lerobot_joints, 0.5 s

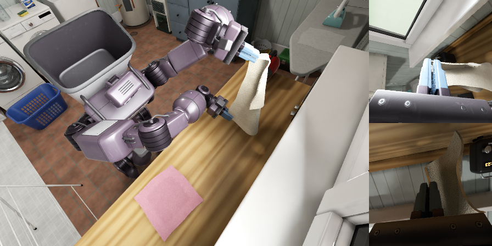R joints 149 9 -96 88 -137 92 114, 664 270 115, 93 6 -36, -6 100 0, 3. L joints 154 77 -63 106 58 -106 -7, 714 243 483, 87 31 -39, -25 -41 -87, 3. Torso joints 77. Camera 879 -204 820, -43 37 -82, 76 64 -11
{"right_j1.pos": 148.7, "right_j2.pos": 9.3, "right_j3.pos": -96.4, "right_j4.pos": 88.4, "right_j5.pos": -137.0, "right_j6.pos": 91.9, "right_j7.pos": 114.2, "right_grip.pos": 3, "left_j1.pos": 153.5, "left_j2.pos": 76.9, "left_j3.pos": -63.0, "left_j4.pos": 105.7, "left_j5.pos": 57.8, "left_j6.pos": -105.6, "left_j7.pos": -6.9, "left_grip.pos": 3, "t1.pos": 77.3}

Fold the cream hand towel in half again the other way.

{"right_j1.pos": 149.1, "right_j2.pos": 14.1, "right_j3.pos": -95.2, "right_j4.pos": 94.1, "right_j5.pos": -136.1, "right_j6.pos": 88.8, "right_j7.pos": 111.2, "right_grip.pos": 4, "left_j1.pos": 152.3, "left_j2.pos": 77.5, "left_j3.pos": -60.8, "left_j4.pos": 104.4, "left_j5.pos": 61.4, "left_j6.pos": -107.4, "left_j7.pos": -1.0, "left_grip.pos": 4, "t1.pos": 77.3}
